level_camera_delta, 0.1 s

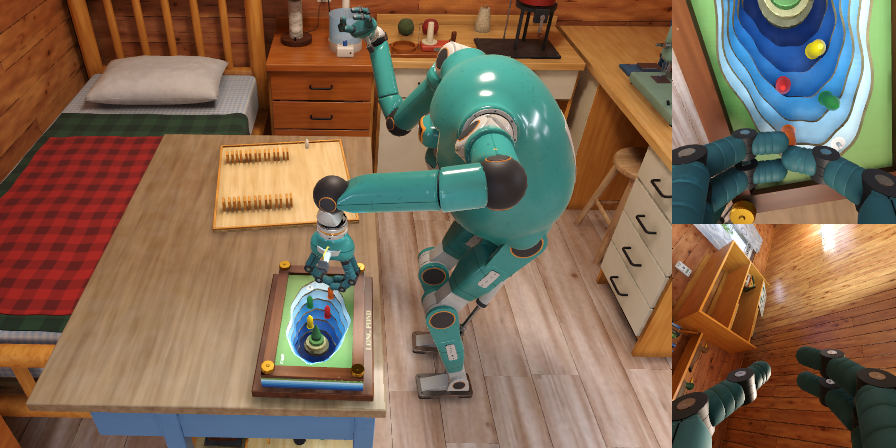R 45 577 1741, -42 -56 -72, 87 -47 -15, 20, tips 0 -20 145, 12 18 147, -12 18 147. L -4 845 855, 0 100 0, -95 0 30, 0, tips 0 7 129, 12 -5 131, -12 -5 131. Base. Camera 1765, 0 62 78, 100 0 0

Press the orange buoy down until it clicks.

R500500500500500500501i500500500m500501500 L500506500t500496497i500504498m500504498 B500500500
